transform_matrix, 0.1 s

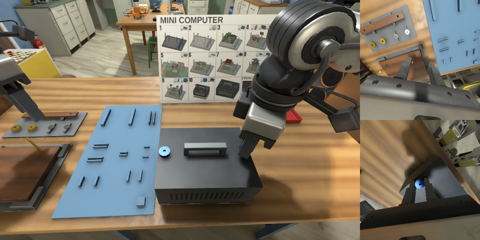R 294 -164 109, 0 1 -100, -82 57 0, 23. L 409 300 147, 0 0 -100, -57 -82 0, 44. Base. Head -6 45. Camera 121 -8 370, 71 -7 -70, -10 -100 0
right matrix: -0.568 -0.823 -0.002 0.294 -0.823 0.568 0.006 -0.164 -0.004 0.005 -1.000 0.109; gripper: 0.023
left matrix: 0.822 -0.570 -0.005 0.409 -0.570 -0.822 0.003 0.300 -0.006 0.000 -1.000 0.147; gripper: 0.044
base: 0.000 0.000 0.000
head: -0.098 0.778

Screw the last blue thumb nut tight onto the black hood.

right matrix: -0.568 -0.823 -0.001 0.294 -0.823 0.568 0.006 -0.164 -0.004 0.005 -1.000 0.104; gripper: 0.000
left matrix: 0.822 -0.570 -0.005 0.409 -0.570 -0.822 0.004 0.300 -0.006 0.000 -1.000 0.148
